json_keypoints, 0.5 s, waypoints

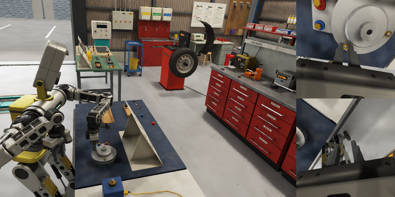R 263 -333 231, 0 0 -100, -35 -94 0, 29. L 335 -51 73, 0 0 -100, 31 -95 0, 12. Base. Camera 657 -1073 886, -2 91 -41, 100 5 6
{"right": {"points": [263.4, -332.5, 351.2, 271.9, -309.4, 231.1, 254.8, -355.8, 231.2]}, "left": {"points": [335.5, -51.0, 193.4, 340.5, -66.6, 73.4, 330.4, -35.9, 73.4]}, "base": [0.0, 0.0, 0.000]}

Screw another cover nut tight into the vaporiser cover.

{"right": {"points": [263.5, -331.8, 351.2, 272.0, -309.0, 231.1, 255.1, -355.5, 231.2]}, "left": {"points": [335.3, -50.3, 193.1, 327.9, -63.4, 73.1, 342.1, -37.6, 73.1]}}
